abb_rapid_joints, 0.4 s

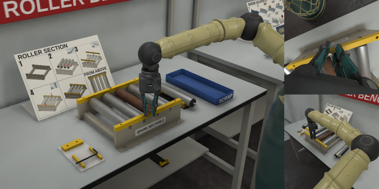R joints 110 -2 88 96 -71 -85 -58, 544 309 117, 0 0 -100, 44 90 0, 18. Torso joints 505. Camera -443 853 783, 78 -41 -47, -46 -89 -1
MoveAbsJ [109.6,-1.5,87.6,95.7,-70.7,-85.3,-58.0], vmax, fine, tool0;
g_MoveTo 18.2;
Set_torso [505.3];

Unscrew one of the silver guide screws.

MoveAbsJ [114.4,-2.7,82.6,94.0,-65.8,-80.6,-10.4], vmax, fine, tool0;
